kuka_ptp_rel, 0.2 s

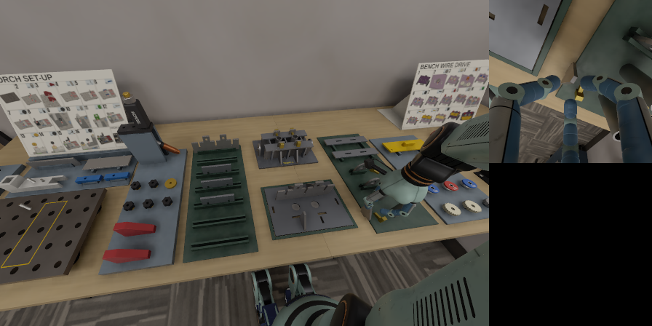R joints 47 -4 126 10 51 38, 226 -237 65, 0 0 -100, -1 -100 0, 30, tips 0 -23 147, 19 11 146, -20 12 146. Torso joints 146. Base. Camera 60 199 536, 64 -9 -77, -14 -99 0

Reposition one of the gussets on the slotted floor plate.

PTP_REL {A1 -0.02, A2 0.15, A3 -0.04, A4 -0.13, A5 0.01, A6 0.26}
GRIP(29.9)
